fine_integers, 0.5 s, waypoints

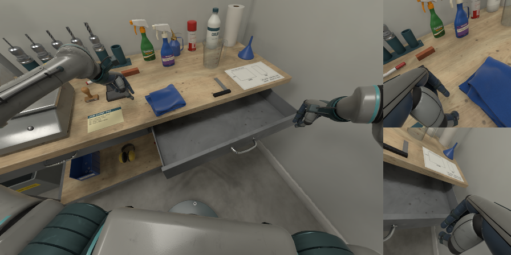R 458 -357 230, 0 -1 -100, 98 -18 0, 5, tips 15 38 122, 21 58 122, 4 58 123, -12 58 120, -27 60 108. L 550 319 232, -3 -38 -92, -92 -36 17, 15, tips 15 -24 122, 15 -71 123, 6 -36 87, -8 -31 78, -18 -32 70. Camera 122 7 609, 58 6 -81, 10 -100 0
45762,-35703,23009,24072,20044,-157,510,1494,3758,12180,2066,5763,12175,413,5774,12285,-1249,5798,11985,-2745,5966,10781,54984,31872,23219,23243,-15387,2727,1512,1492,-2379,12225,1512,-7136,12277,642,-3645,8659,-824,-3146,7838,-1790,-3246,7022

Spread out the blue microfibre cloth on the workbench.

45773,-35697,23004,24073,20044,-163,512,1522,3805,12223,2066,5747,12215,411,5767,12286,-1250,5791,11986,-2740,5961,10782,58280,27927,20411,27576,-12299,3355,1487,1480,-2376,12219,1518,-7172,12274,636,-3646,8667,-823,-3133,7794,-1771,-3267,7079
